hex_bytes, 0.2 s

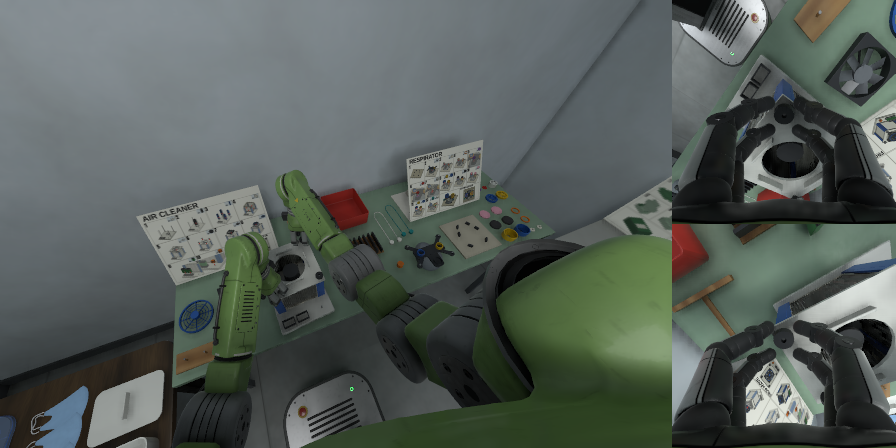R -122 700 489, 0 100 0, -3 0 -100, 20, tips 19 -17 146, 18 18 147, -18 18 146, -18 -18 147. L -200 699 276, 0 100 1, -89 -1 47, 19, tips 19 17 147, 18 -18 147, -18 -18 147, -18 18 147. Base. Head -21 52. Camera 883, 0 79 62, 100 0 0

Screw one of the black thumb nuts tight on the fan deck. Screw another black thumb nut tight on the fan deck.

80A8098017F47FE23DD7C8008008008008008008008008008008008008048048027F8804263D85800800800800800800800800800800800800800800800800800
